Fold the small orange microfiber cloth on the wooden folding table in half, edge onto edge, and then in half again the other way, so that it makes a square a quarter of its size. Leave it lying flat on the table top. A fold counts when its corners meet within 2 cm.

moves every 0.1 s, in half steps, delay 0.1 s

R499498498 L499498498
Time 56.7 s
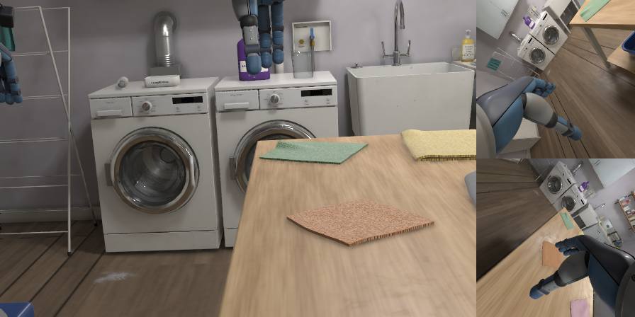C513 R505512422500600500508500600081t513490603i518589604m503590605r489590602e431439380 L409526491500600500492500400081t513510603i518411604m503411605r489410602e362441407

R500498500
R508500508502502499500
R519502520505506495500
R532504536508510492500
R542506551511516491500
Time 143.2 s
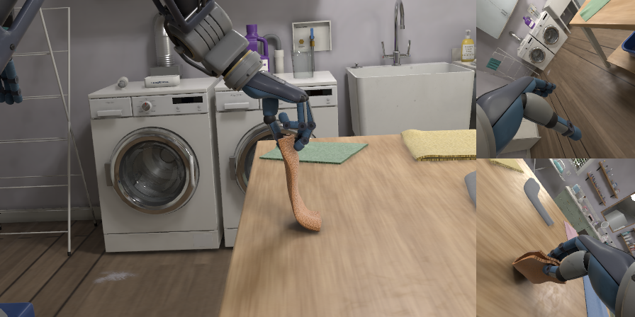C513 R519547482510599498599489489006t513527605i520546605m505547605r492534555e461458421 L409526491500600500492500400081t513510603i518411604m503411605r489410602e362441406

hold
hold
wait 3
R505498497501500513500
R509498496501500525500
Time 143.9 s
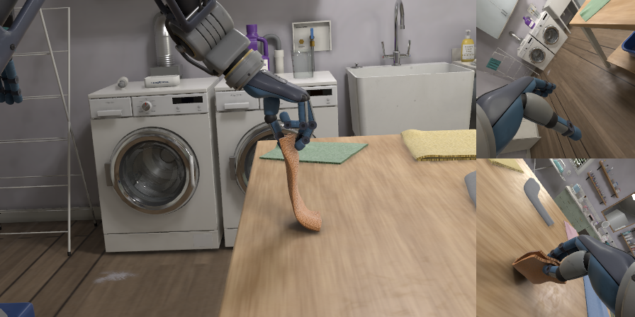C513 R519547482509600499599491489006t513527605i520546605m505547605r492534555e461458420 L409526491500600500492500400081t513510603i518411604m503411605r489410602e362441406

R512498495504500530500
R507500498504500530500
R507498498504500530500
R509498496504500530500
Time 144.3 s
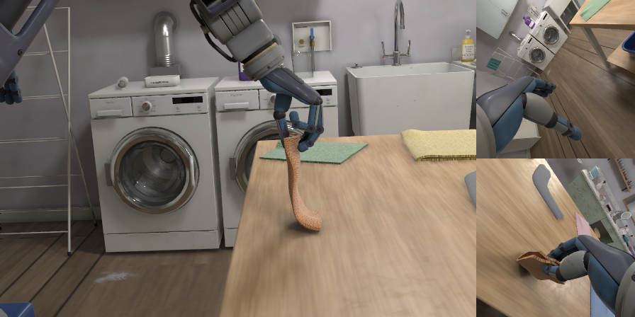C513 R520547482488599501599513489006t513527605i520546605m505547605r492534555e467460417 L409526491500600500492500400081t513510603i518411604m503411605r489410602e362441406

R509500496504500530500
R509502496504500532500
R509502496503500534500
R509504496503500534500
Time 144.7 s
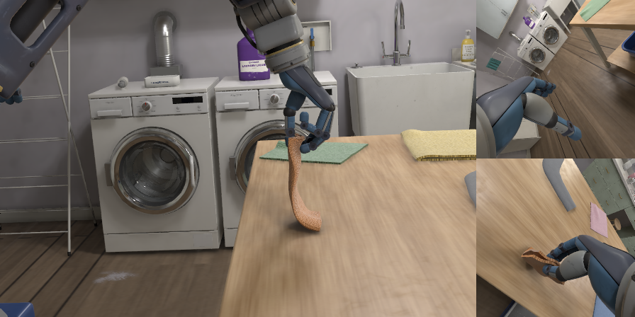C513 R522548481465594504593535489006t513527605i520546605m505547605r492534555e476464414 L409526491500600500492500400081t513510603i518411604m503411605r489410602e362441406

R507506498505500535500
R507508498505500536500e555550488
R507508496503500534500e558556487
R507510496503500528500e551556489
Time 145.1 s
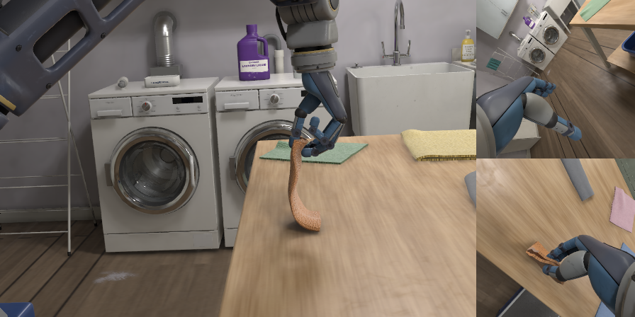C513 R523549481442581506581558491006t513527605i520546605m505547605r492534555e486472411 L409526491500600500492500400081t513510603i518411604m503411605r489410602e362441406

R505506497503500519500e533540492
R501502498501500511500
R498498499501500504500e511514497
Re512514495
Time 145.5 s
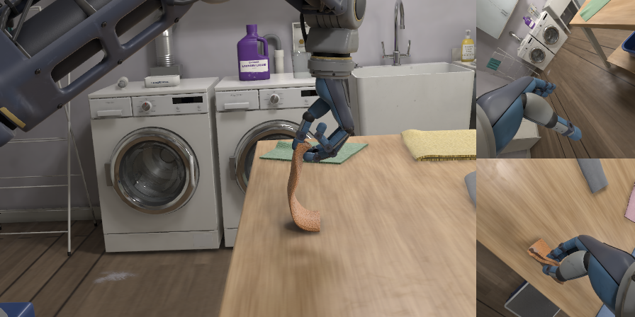C513 R523550481433574507573568492006t513527605i520546605m505547605r492534555e494481409 L409526491500600500492500400081t513510603i518411604m503411605r489410602e362441406

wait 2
R499498498
hold
R499498498499500498500
R490498499498500485500
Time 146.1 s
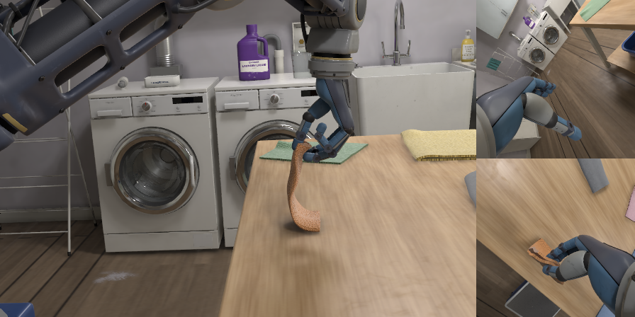C513 R523550481432573507573568492006t513527605i520546605m505547605r492534555e495482408 L409526491500600500492500400081t513510603i518411604m503411605r489410602e362441406

R481496501498500470500
R475496499497500464500
R475500499495500464500
R473502501495500464500
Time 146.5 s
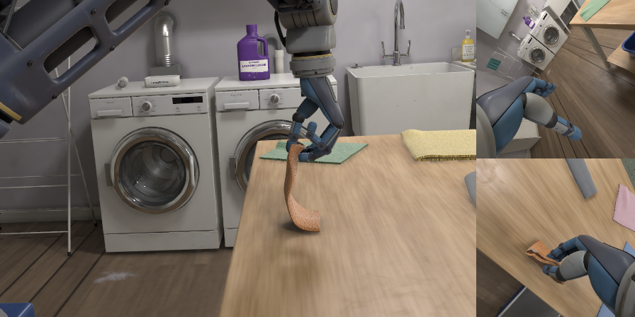C513 R521551481446584506584554491006t513528605i520546605m505547605r492534555e489475408 L409526491500600500492500400081t513510603i518411604m503411605r489410602e362441406

R473504501496500462500
R471504500496500462500
R468506502495500464500
R468510502497500464500
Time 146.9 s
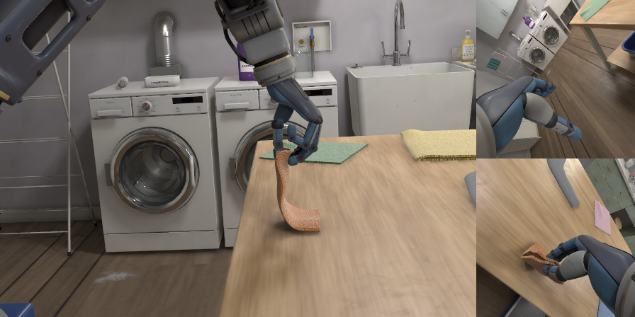C513 R516552482471596502595529489006t513528605i520546605m505547605r492534555e479465411 L409526491500600500492500400081t513510603i518411604m503411605r489410602e362441406

R466512501498500462500
R462516502496500462500
R460520502495500464500m500499500
R460526502495500464500
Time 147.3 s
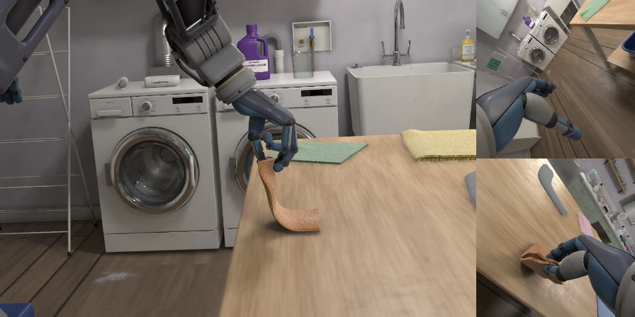C513 R510555483498600500599502489006t513528605i520546605m505547605r492534555e468461418 L409526491500600500492500400081t513510603i518411604m503411605r489410602e362441406

R460528502495500464500
R462528504496500462500
R464530503498500462500
R465530501497500464500
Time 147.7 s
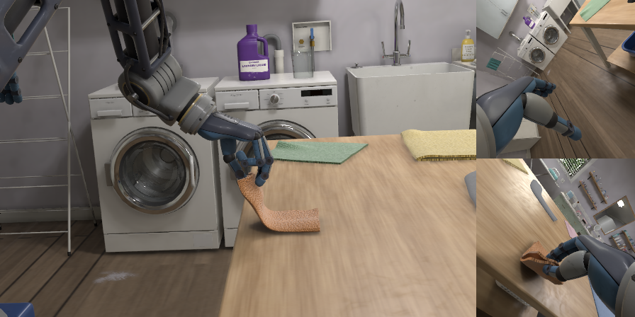C513 R502561483525597496596475490006t513528605i520546605m505546605r492534555e461464429 L409526491500600500492500400081t513510603i518411604m503411605r489410602e362441406

R466532501497500464500
R470534502495500464500
R471536500495500464500
R473536501497502464500
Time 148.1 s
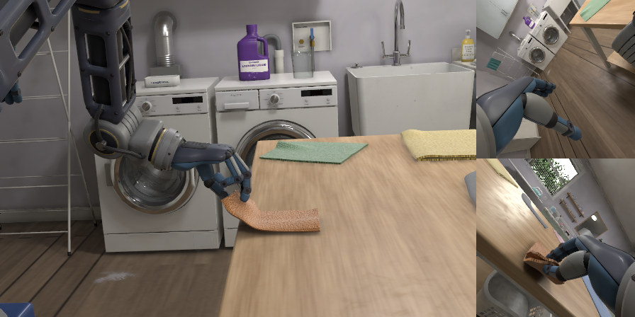C513 R496568484550587494586450491006t513528605i520546605m505546605r492534555e455473442 L409526491500600500492500400081t513510603i518411604m503411605r489410602e362441406

R475534501497500466500
R484522500498500479500
hold
hold
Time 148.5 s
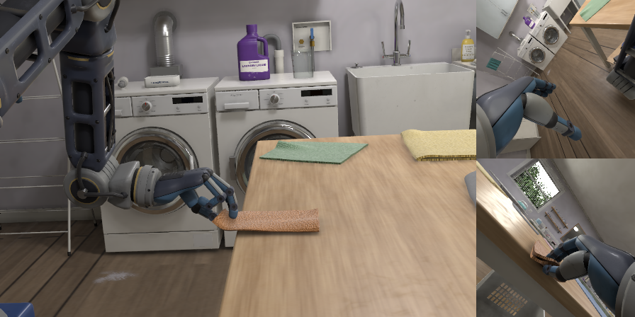C513 R492575485568573492573432492006t513528605i520546605m505546605r492534555e449485454 L409526491500600500492500400081t513510603i518411604m503411605r489410602e362441406

hold
Rt500499500i500502501m500502500
Rt500490501i501513502m501512501
Rt500481501i501524501m500522501
Rt500479499i500524499m500523499r500500501
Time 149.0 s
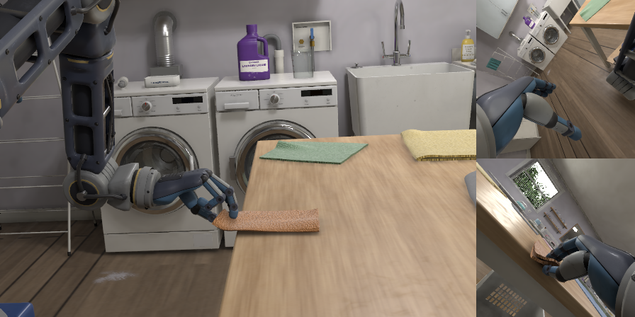C513 R492575484568573492573432492012t513525605i520550606m505550606r492534555e449485454 L409526491500600500492500400081t513510603i518411604m503411605r489410602e362441406

Rt500485499m500517499
hold
hold
Rt500499500i500501500
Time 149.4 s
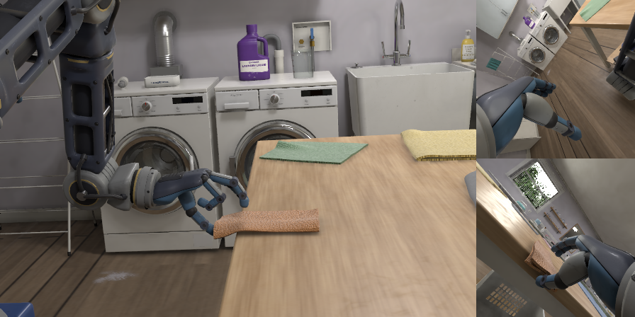C513 R492575484568573492573432492055t513505605i520573605m505573605r492534556e449485454 L409526491500600500492500400081t513510603i518411604m503411605r489410602e362441406

R498498499
R496496499
hold
R497496497
R494496498
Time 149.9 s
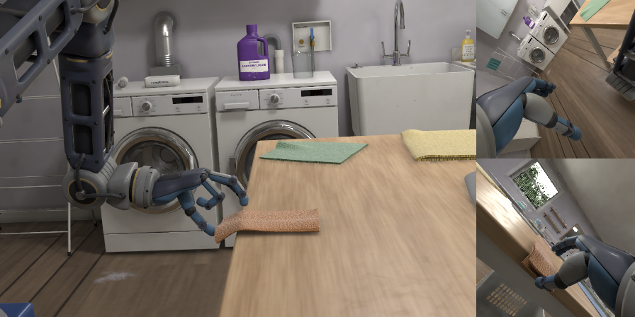C513 R492574485568573492573432492057t513504605i520574605m506574605r492534556e449485454 L409526491500600500492500400081t513510603i518411604m503411605r489410602e362441406

R492494500501500502500
R491492502501500504500
R489490501501500504500
R489488501501500504500
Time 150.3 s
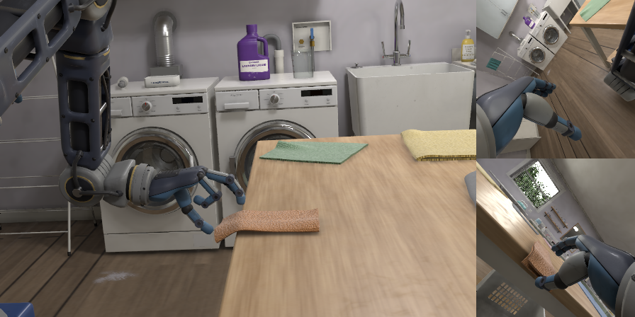C513 R490574485567574493574433492057t513504605i520574605m506574605r492534556e448484453 L409526491500600500492500400081t513510603i518411604m503411605r489410602e362441406

R491488504501500504500
R498486508500500506500
R508482515501500511500e514484485
R521478522501500513500e522482481
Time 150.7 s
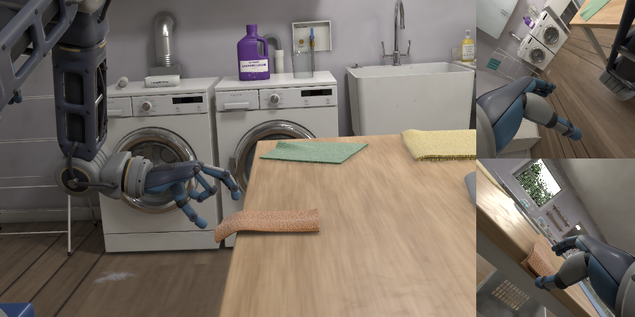C513 R488572486564577493576436492057t513504605i520574605m506574605r492534556e448481452 L409526491500600500492500400081t513510603i518411604m503411605r489410602e362441406

R531474529501500513500
R535478532503500513500
R537482531503500513500
R534488526501500511500
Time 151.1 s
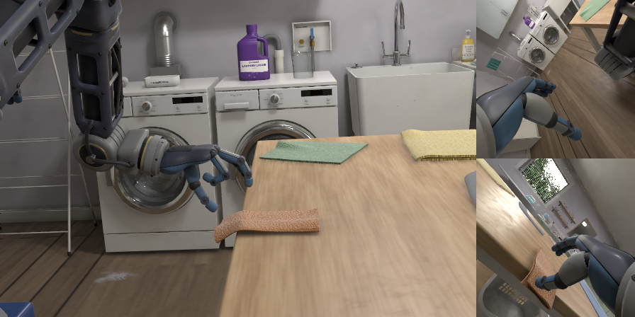C513 R494567492556583493582444491057t513504605i520574605m506574605r492534556e452478448 L409526491500600500492500400081t513510603i518411604m503411605r489410602e362441406

R532496519
R527504514
R526510509
R519510505
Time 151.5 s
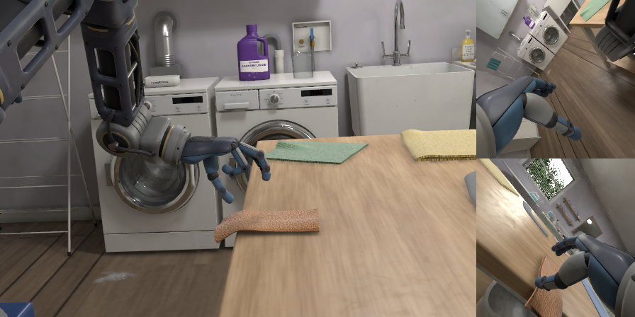C513 R501567497552585494585448491057t513504605i520574605m506574605r492534556e456479447 L409526491500600500492500400081t513510603i518411604m503411605r489410602e362441406

R512506503
hold
R501498498
R501498498
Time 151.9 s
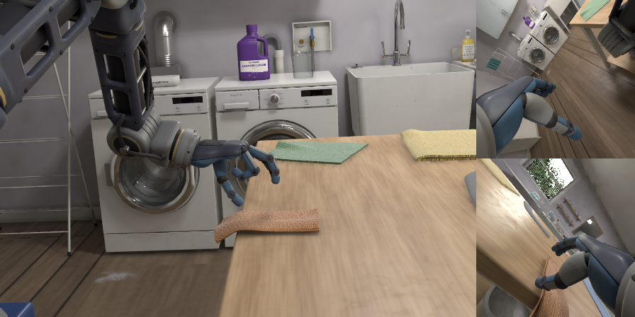C513 R504569498552585494585448491057t513504605i520574605m506574605r492534556e457481448 L409526491500600500492500400081t513510603i518411604m503411605r489410602e362441406

hold
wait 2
R503506490
R505512483
R504510478
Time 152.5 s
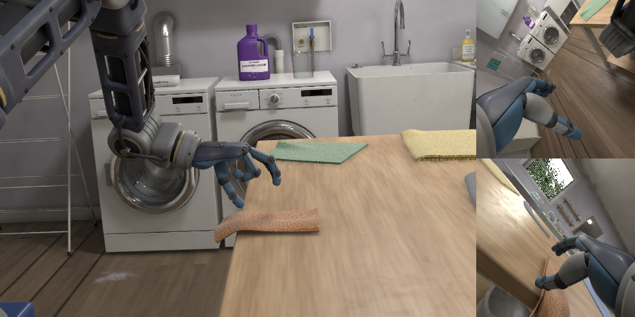C513 R505570497552585494585447491057t513504605i520574605m506574605r492534556e457481448 L409526491500600500492500400081t513510603i518411604m503411605r489410602e362441406

R499502479
R498498479
R497498481
R496498482
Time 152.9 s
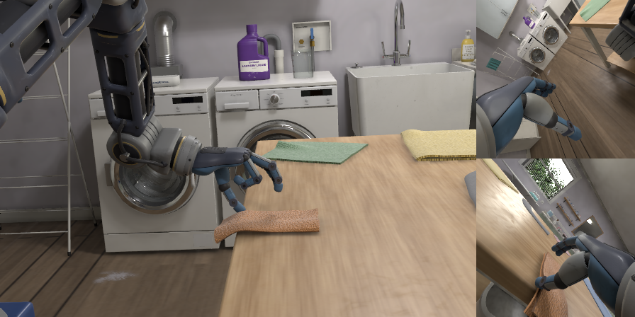C513 R505571493552585494585447491057t513504605i520574605m506574605r492534556e458480447 L409526491500600500492500400081t513510603i518411604m503411605r489410602e362441406

R498498485
R499498487
R498496491
hold
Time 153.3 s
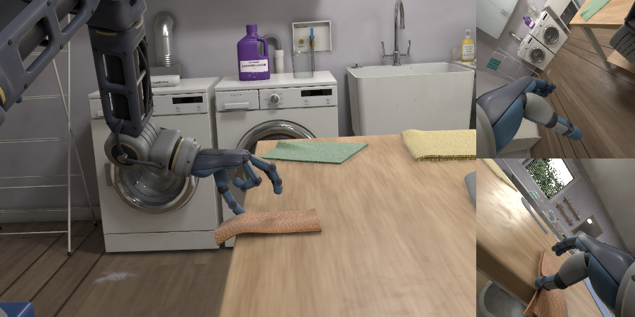C513 R504571491552585494585447491057t513504605i520574605m506574605r492534556e458479446 L409526491500600500492500400081t513510603i518411604m503411605r489410602e362441406

hold
R499494502
R498488506
R497482512
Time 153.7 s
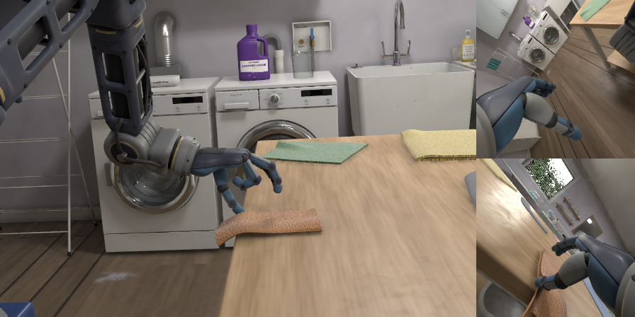C513 R504570491552585494585447491057t513504605i520574605m506574605r492534556e458478446 L409526491500600500492500400081t513510603i518411604m503411605r489410602e362441406

R498480516
R499484512
R498490506
hold
